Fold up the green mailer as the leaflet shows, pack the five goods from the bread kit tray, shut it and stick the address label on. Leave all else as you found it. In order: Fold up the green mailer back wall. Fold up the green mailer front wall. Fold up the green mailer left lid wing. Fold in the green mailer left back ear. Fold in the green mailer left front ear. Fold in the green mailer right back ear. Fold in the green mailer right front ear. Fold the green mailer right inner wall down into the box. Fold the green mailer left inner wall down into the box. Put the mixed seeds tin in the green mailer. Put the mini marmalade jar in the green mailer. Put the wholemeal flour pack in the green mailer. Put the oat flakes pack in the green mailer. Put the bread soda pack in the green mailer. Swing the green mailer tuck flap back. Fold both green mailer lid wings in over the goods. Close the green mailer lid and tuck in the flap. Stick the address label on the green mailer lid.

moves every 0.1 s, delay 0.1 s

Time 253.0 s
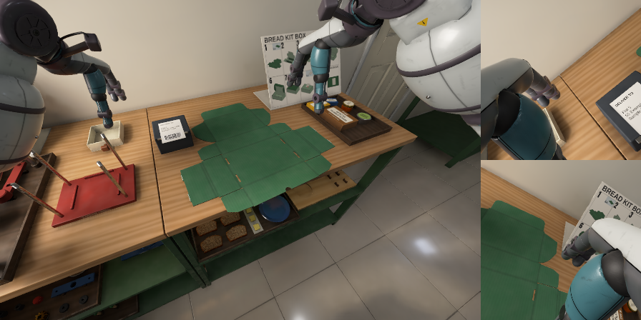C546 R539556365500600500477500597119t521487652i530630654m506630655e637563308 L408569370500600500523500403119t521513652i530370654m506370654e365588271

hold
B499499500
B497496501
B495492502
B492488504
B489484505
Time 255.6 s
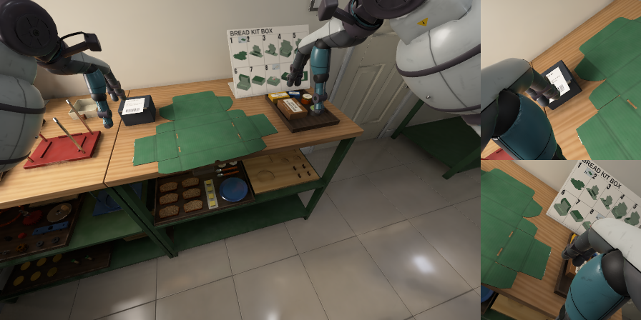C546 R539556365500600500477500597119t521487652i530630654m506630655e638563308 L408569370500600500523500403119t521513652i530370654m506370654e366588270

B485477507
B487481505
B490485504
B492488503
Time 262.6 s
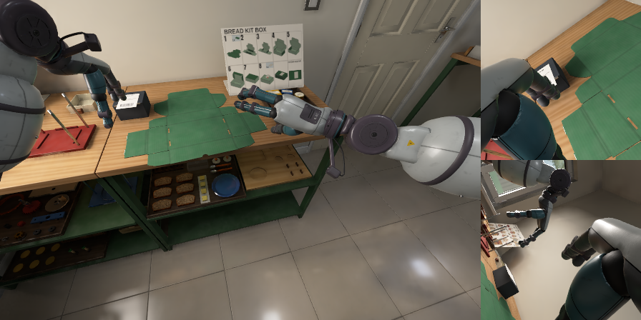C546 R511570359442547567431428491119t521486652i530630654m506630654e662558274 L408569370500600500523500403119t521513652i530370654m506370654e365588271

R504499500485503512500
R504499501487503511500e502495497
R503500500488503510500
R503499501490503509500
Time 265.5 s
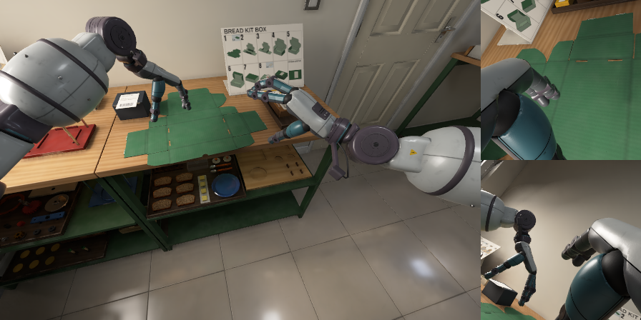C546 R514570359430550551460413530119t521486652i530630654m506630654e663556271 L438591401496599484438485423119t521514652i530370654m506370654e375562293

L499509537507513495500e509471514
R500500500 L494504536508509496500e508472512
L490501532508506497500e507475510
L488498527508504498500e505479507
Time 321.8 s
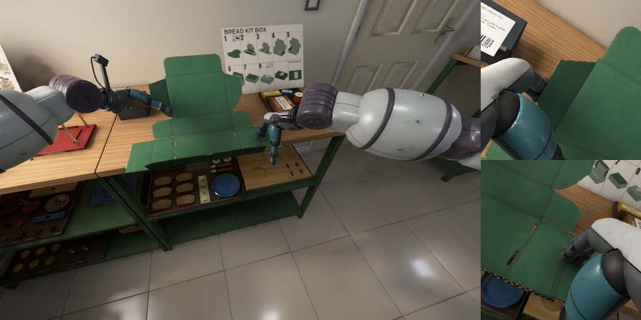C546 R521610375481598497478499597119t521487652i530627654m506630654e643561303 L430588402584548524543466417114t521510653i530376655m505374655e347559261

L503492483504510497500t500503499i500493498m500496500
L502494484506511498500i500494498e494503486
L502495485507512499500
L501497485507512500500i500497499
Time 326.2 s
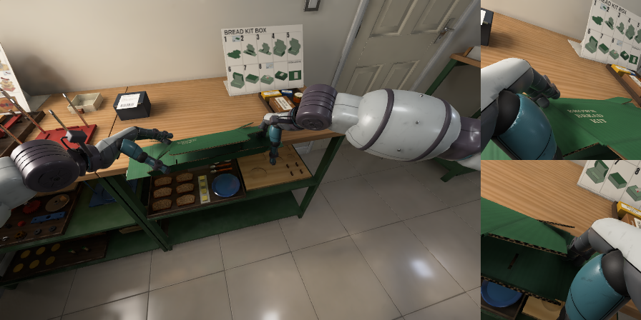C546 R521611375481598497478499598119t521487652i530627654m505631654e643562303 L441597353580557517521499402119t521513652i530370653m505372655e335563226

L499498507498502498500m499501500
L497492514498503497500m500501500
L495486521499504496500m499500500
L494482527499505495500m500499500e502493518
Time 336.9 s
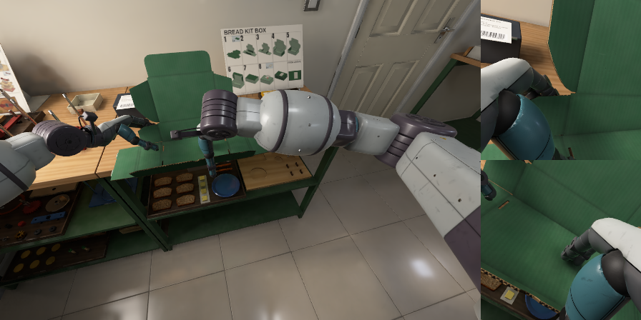C546 R471611361495600495473503596119t522486652i530627654m506631654e596571334 L418609383572567518525500403074t521489653i530395654m506394654e340564243

Rm501495502 L481501497499503500500
L482500494
L486500490499502500500
Rm502495502 L493498486500501500500
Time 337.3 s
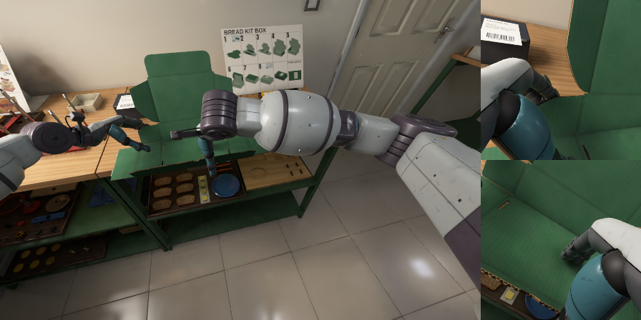C546 R471611361495600496473503596119t522486652i530627654m506631655e597571334 L412608381572567516522500402074t521489653i530395654m506394654e338564239

L499496483e493491484
L504495482
L507495484
Rm502494502 L510497486
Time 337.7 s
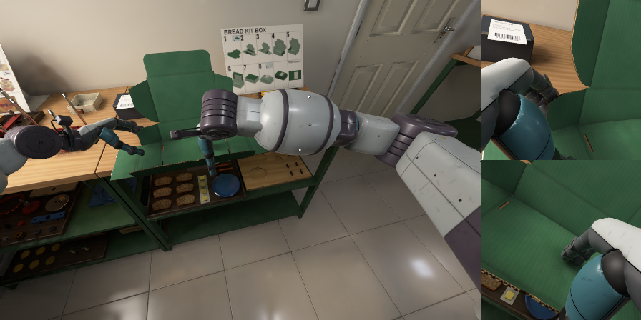C546 R471610361495600496473503596119t522486652i530627654m506631655e597571334 L411606373572567516521500402075t521489653i530393654m506394654e336560232

L513497488
L516498489i500502501
L518499492
L520499495
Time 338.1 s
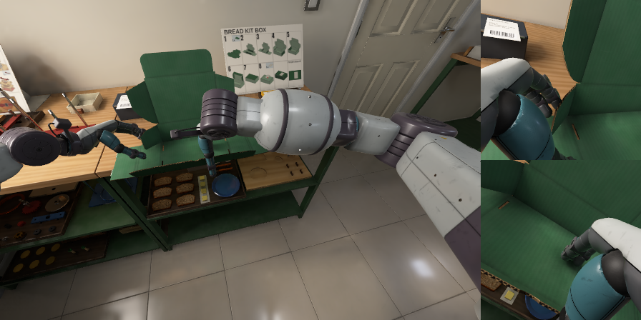C546 R471610361495600496473503596119t522486652i530627654m506630654e597571334 L416604368572567516521500402075t521489653i529393655m506394654e335559230

L521499498i501503500
L521499502
L521500505
L520501508e504502515
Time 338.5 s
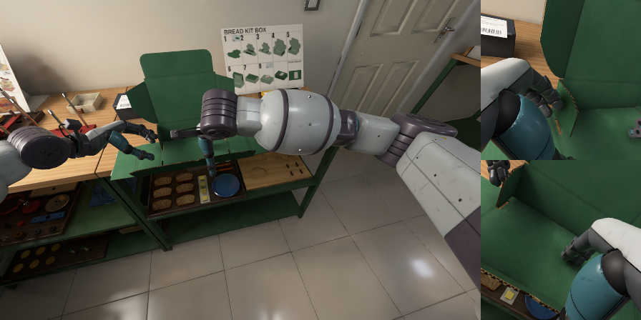C546 R471610361495600496473503596119t522486652i530627654m506631654e597571334 L424603367572567516521500402074t521489653i530396655m506394654e336561233

L518501510
L515501511
L511502509
L506502506i500499499
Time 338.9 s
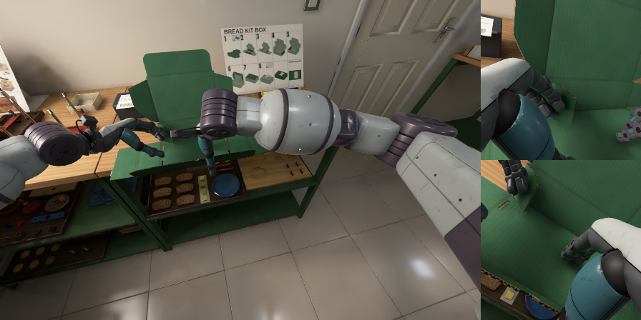C546 R471610361495600496473503596119t522486652i530627654m506630654e596571334 L431603370573567515521500402073t521489653i530396655m506394654e338562239

L502502503
Rt499500500 Li500498499
Li500498500
hold
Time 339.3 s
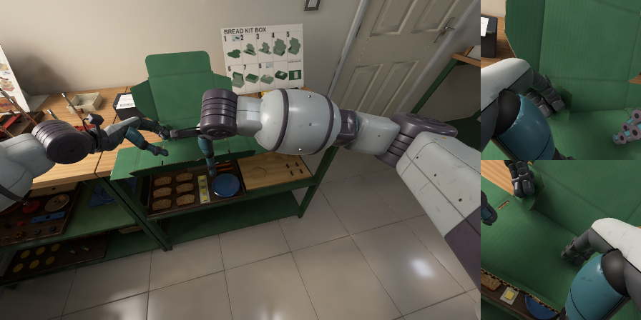C546 R471610361495600496473503596119t522486652i530627654m506630654e597571334 L433603371572567515521500402074t521489653i530396654m506394654e338562239

hold
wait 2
Rt500501500
Li499499501
hold
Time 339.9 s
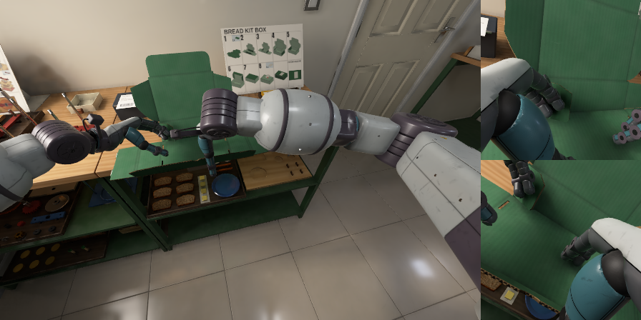C546 R471610361495600495473503596119t521487652i530627654m506630654e596571334 L433603371572567515521500402074t521489653i530395654m506394654e338562239

hold
Rt500499500
hold
hold
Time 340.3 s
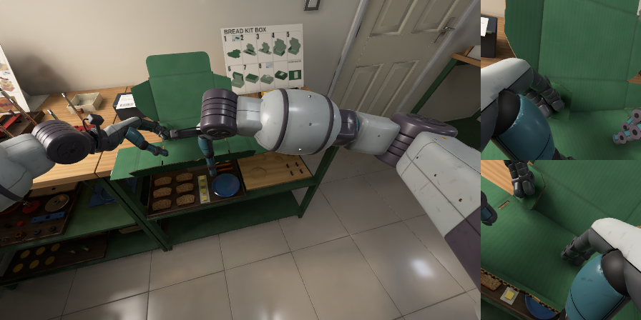C546 R471610361495600495473503596119t521486652i530627654m506630654e596571334 L433603371572567515521500402075t521489653i529394655m506394654e338562239

L499502501
L497502500i500500499
L492503496
Rt500501500 L485503491
L477503485i501500500
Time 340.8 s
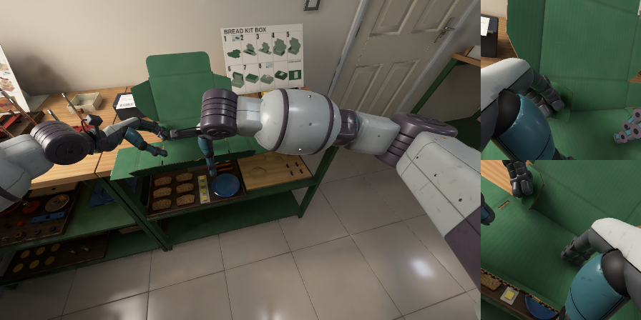C546 R471610361495600495473503596119t521485652i530627654m506631654e596571334 L431603370572567515521500402074t521489653i529395654m506394654e338562238

Rt501502501 L470502480
Rt500500501 L467503477
L467503477
Rt500499500 L469503476e493485467
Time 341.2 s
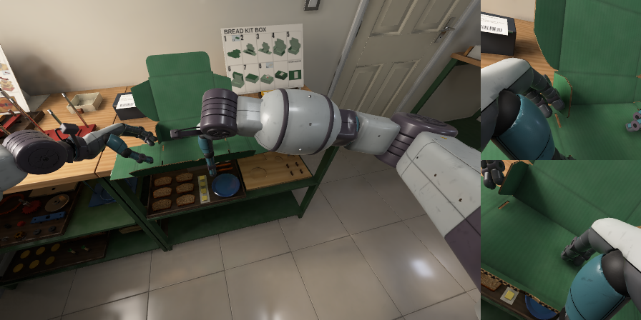C546 R472610361495600495473503596119t522487652i530627654m506630654e597571334 L419604361572567516521500402074t521489653i530395654m506394654e333557223

L471502473
L475502470
L479504467
L487503465
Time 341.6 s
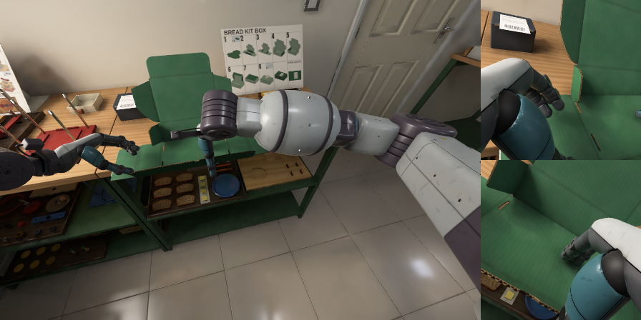C546 R471611361495600495473503596119t522485652i530627654m506631654e597571334 L409605352572567516521500402074t521489653i530395654m506394654e331553213

Rt500501500 L496501462
L505501462
L508502463
L510504465
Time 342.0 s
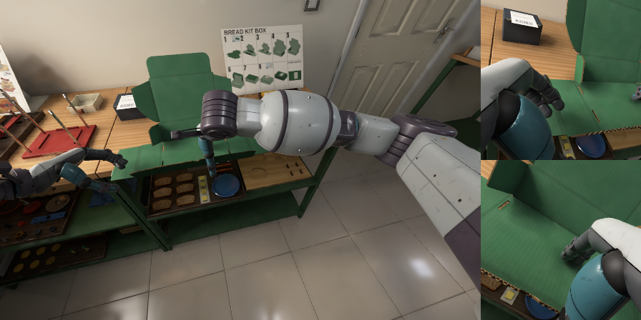C546 R471611361495600495473503596119t522486652i530627654m506631654e597571334 L407605336572567516521500402074t521489653i530395654m506394654e331547198

Rm502493502 L511503466
L517503471
L524504480
L528505491
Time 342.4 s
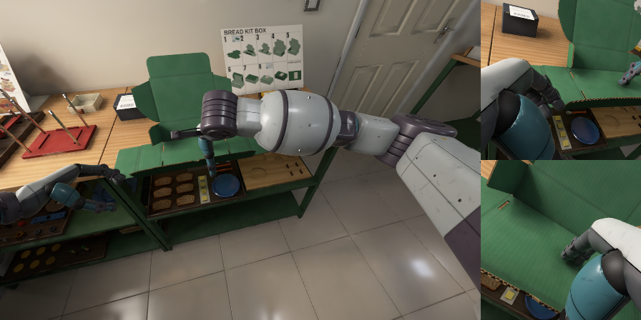C546 R471611362495600495473503596119t522486652i530627654m506631654e597571334 L413606321572567516521500402074t521489653i530395654m506394654e331542187

L527504501
L520502506
L511502505
L503501503
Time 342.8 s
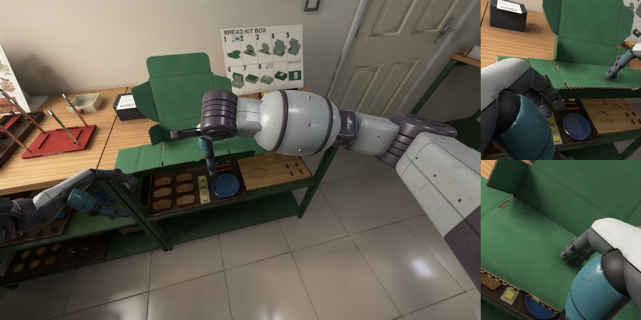C546 R471611361495600495473503596119t522486652i530627654m506630654e597571334 L422607320572567515521500402074t521489653i530395654m506394654e331545191

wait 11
Rm501494503
hold
hold
hold
hold
Rm502493502
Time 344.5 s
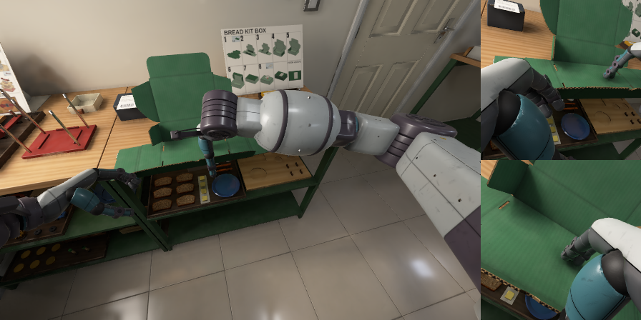C546 R471611361495600496473503596119t522486652i530627654m506630655e597571334 L423607321572567515521500402074t521489653i530395654m506394654e331545191

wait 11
L500501502
L499501503
Rm502494502 L498502507
L497502511
L496501516
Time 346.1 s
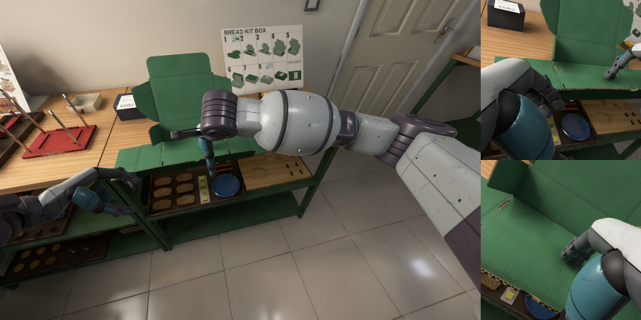C546 R471611362495600496473503596119t522486652i530627654m506630654e597571334 L422607323573567515521500402074t521489653i530395654m506394654e331546193

L495500519500501500500i499500500
L495499521
L497499521
L498498521i500499500e499504517
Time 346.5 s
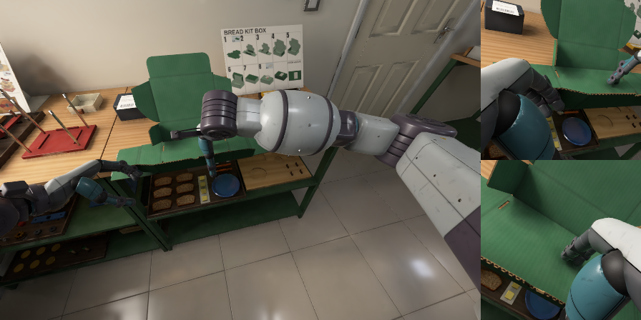C546 R471611361495600496473503596119t522486652i530627654m506630654e597571334 L421607329573567515520500402074t521489653i530396654m506394654e331548197

L501498521
L502496521i500498500
L506495520
L508497518
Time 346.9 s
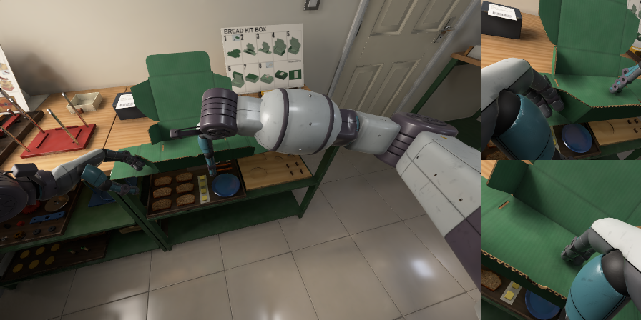C546 R471610361495600496473503596119t522486652i530627654m506630654e596571334 L422604337573567515520500402074t521489653i529395654m506394654e331550205

L510498517
L513499515i501498500
L517499513i501497501
L519499510
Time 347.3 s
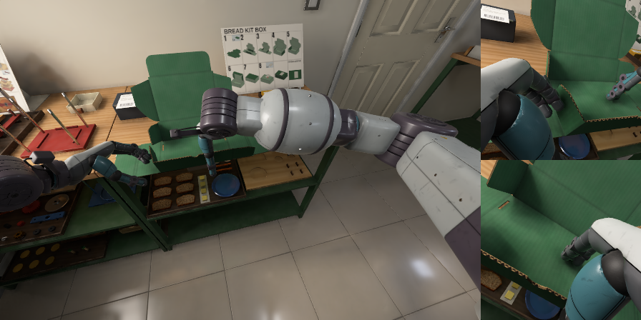C546 R472610361495600495473503596119t522486652i530627654m506630654e597571334 L427603343573567515520500402074t521489653i530394655m506394654e331553213

L520500508
L520501505
L520501502i501501499
L520501500
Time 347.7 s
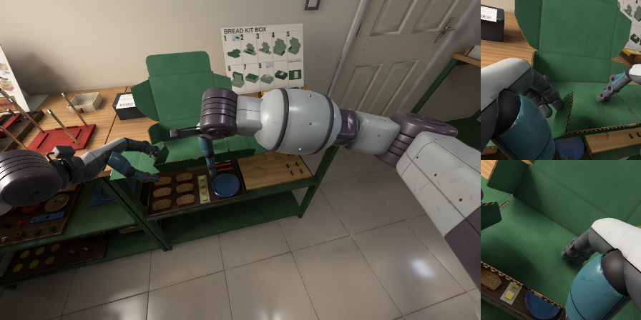C546 R471610361495600495473503596119t522486652i530627654m506630654e597571334 L434602344573567515520500402075t521489653i530392655m506394654e332556217

L519501498i500501499
L517502497500500499500i500501500
L512502496
L507502498
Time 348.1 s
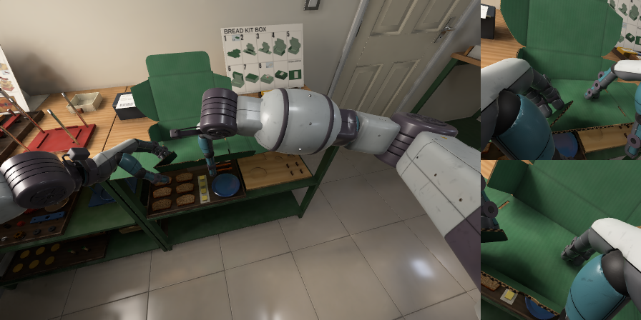C546 R471610361495600495473503596119t522486652i530627654m506630654e596571334 L442603343573567515520500402075t521489653i530394654m506394654e333560221

hold
Li500502500
L500502501
hold
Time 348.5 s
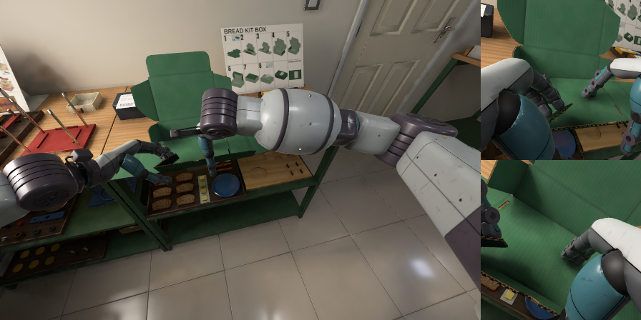C546 R471610361495600496473503596119t522486652i530627654m506630654e597571334 L443603343573567515520500402075t521489653i530394654m506394654e333560221

Li499501500
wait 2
L498501502
L496501502
L490501504
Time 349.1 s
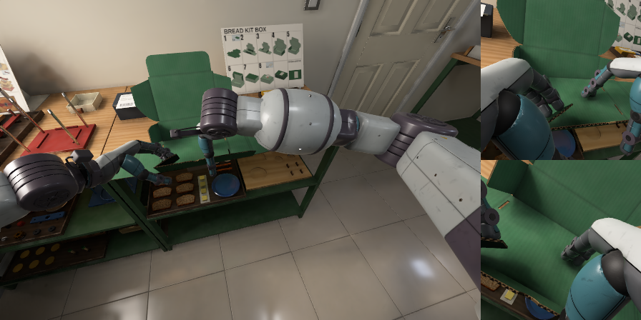C546 R471610361495600496473503596119t522486652i530627654m506630654e597571334 L443603343573567515520500402074t521489653i529395654m506394654e333560221

L483501506
L474501508
L468500508e497485488
L464497506
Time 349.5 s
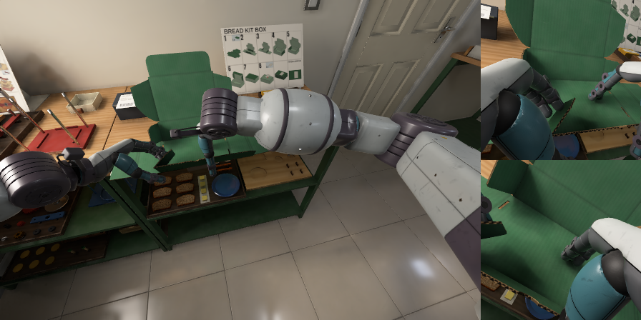C546 R471610361495600496473503596119t522486652i530627654m506630654e596571334 L437603344573567515520500402074t521489653i529395654m506394654e333558219

L464493504
Rm501494502 L467491500i501499500
L472485500
L478479500
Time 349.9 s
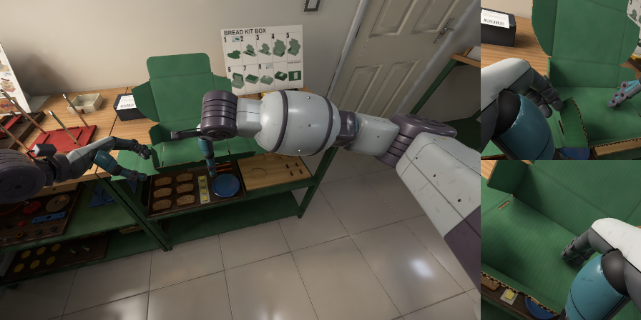C546 R471611362495600495473503596119t522486652i530627654m506631654e597571334 L423601346573566515520500402074t521489653i529395654m506394654e331553213

L485474502
L490474502
L494478503
Rm502493502 L497487502
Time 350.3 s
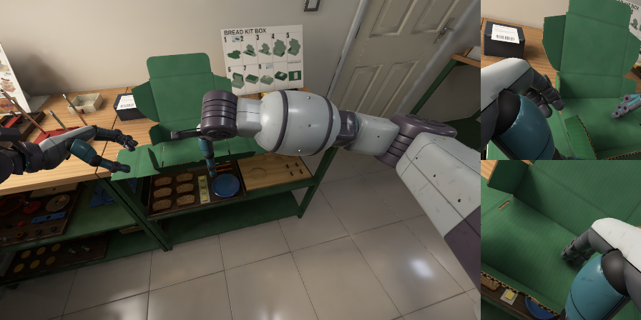C546 R471611362495600495472503596119t522486652i530627654m506631654e597571334 L416590345573567515520500402075t521489653i530394654m506394654e331549208

R500513499 L498494502
hold
hold
hold
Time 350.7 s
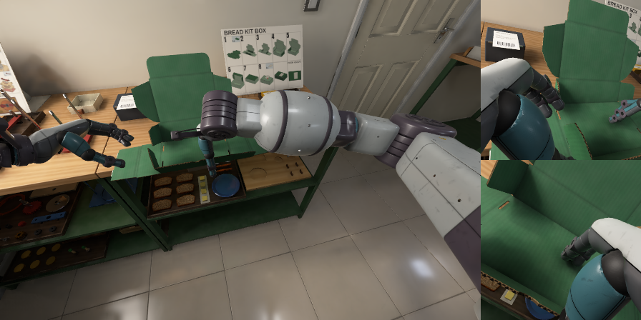C546 R471611362495600496472503596119t522486651i530627654m506630654e597571334 L415588345573567515520500402075t521489653i530394654m506394654e331548208

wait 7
Rt500501499
hold
Rt500501500m502494503
Rt500500501
hold
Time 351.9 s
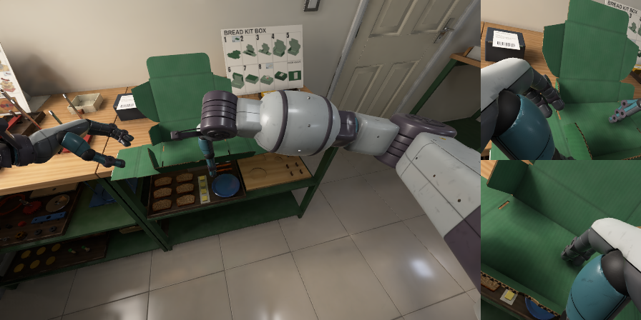C546 R471611362495600496473503596119t522487651i530627654m506630654e596571334 L415588345573567515520500402075t521489653i530394654m506394654e331548208

hold
hold
Rt500499500
hold
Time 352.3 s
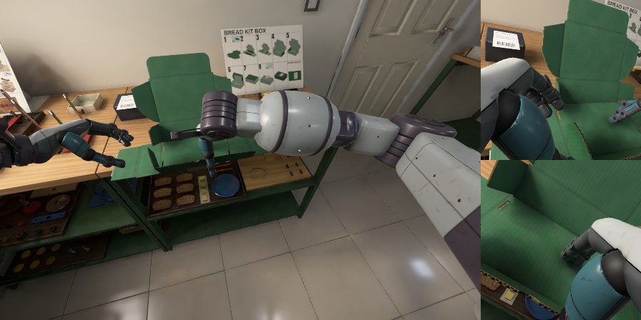C546 R471611362495600496473503596119t522487652i530627654m506630655e596571334 L415588345573567515520500402075t521489653i530394654m506394654e330548208

Rm502494502
hold
R500513499
R500512499t500502500
R500511499t500502501
R500506499
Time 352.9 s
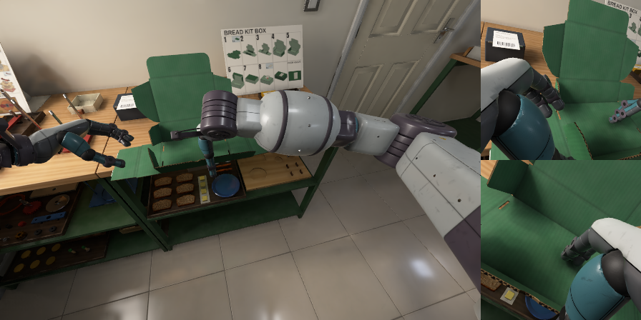C546 R471611361495600495473503596119t521486652i530627654m506630655e596571334 L415588345573567515520500402075t521489653i530394654m506394654e330548208

R500500499
R499492500 L500500501500500501500
R499482500 L502499501500501502500t500503500i500498500m500498500
R501470501m500500499 L505497501499502504500
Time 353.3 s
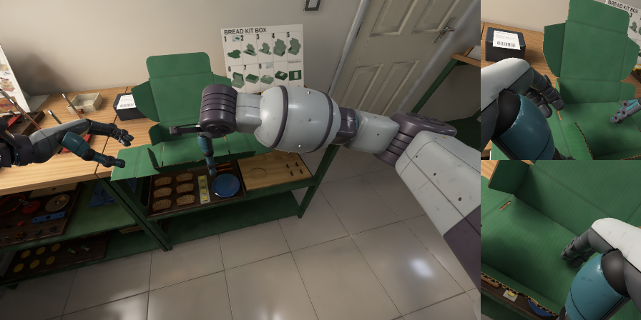C546 R471609361496600491472507596119t521487652i530627654m508626656e596570334 L416588345573567515520500402075t521489653i530394654m506394654e331548207

R503463502498500501500m499503498 L508496502498504507500
R508462504499500503500m498504498e509482502 L512494505497506511500t500504500i500496500m500496500
R515467507499500505500t500502501i500499500m498501499 L515493507496507513500t500502500i500498500m500498500e502498530
R526475512498501509500 L516492507496508515500t500505500i500495500m500495500
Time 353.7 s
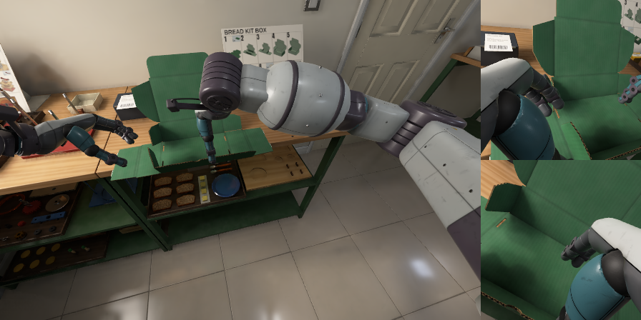C546 R473594362493599490472508596119t521487652i530627654m506628655e597564336 L419586346566575508514499401082t521493653i530391655m506391654e331548213

R534482517497501513500t500505501m500498500 L516491506496508515500t500502500i500498500m500498500
R539488519496501516500t500502501m500499500 L516492506495508515500t500505500i500495500m500495500
R540491521497501517500t500508502i499500500m500497500e556503465 L518492507496507515500t500502500i500498500m500498500
R541494523497501517500t500501501i500505499m500498500 L520495507496507515500t500505500i499495500m500495500
